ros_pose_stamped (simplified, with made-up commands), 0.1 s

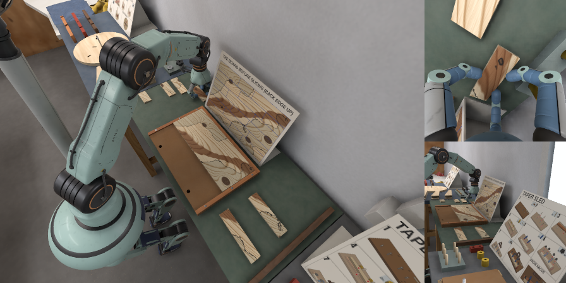R 478 319 1, 2 0 -100, 99 15 2, 42, tips 0 -32 134, 23 15 132, -23 15 132. Base. Camera 208 -352 693, 23 49 -84, 90 -44 0
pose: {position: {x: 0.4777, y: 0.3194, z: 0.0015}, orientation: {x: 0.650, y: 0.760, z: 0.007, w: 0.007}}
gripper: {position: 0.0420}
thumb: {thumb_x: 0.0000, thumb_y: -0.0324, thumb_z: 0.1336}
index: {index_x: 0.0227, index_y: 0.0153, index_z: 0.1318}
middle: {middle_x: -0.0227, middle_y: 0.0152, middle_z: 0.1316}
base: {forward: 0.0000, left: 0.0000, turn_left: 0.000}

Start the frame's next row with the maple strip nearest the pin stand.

pose: {position: {x: 0.4777, y: 0.3194, z: 0.0074}, orientation: {x: 0.650, y: 0.760, z: 0.008, w: 0.008}}
gripper: {position: 0.0262}
thumb: {thumb_x: 0.0000, thumb_y: -0.0249, thumb_z: 0.1303}
index: {index_x: 0.0200, index_y: 0.0116, index_z: 0.1294}
middle: {middle_x: -0.0198, middle_y: 0.0114, middle_z: 0.1292}
base: {forward: -0.0001, left: 0.0000, turn_left: 0.000}
